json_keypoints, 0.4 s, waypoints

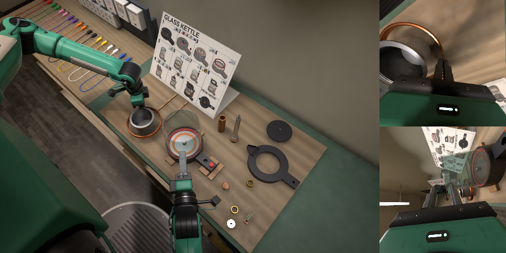R 412 -97 191, 71 71 0, 0 0 -100, 34. L 513 247 58, 0 0 -100, 64 77 0, 3. Base. Camera 217 -350 916, 35 37 -86, 65 -75 -6
{"right": {"points": [327.3, -181.8, 191.0, 411.9, -96.6, 218.1, 412.0, -96.7, 163.9]}, "left": {"points": [512.9, 246.9, 177.6, 520.7, 255.7, 57.6, 505.8, 238.0, 57.6]}, "base": [0.0, 0.0, 0.000]}

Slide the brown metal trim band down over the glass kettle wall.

{"right": {"points": [327.2, -181.4, 191.1, 411.7, -96.2, 218.2, 411.9, -96.4, 164.1]}, "left": {"points": [516.3, 230.9, 273.2, 522.7, 238.3, 153.2, 509.9, 223.0, 153.2]}, "base": [0.1, 0.0, 0.000]}
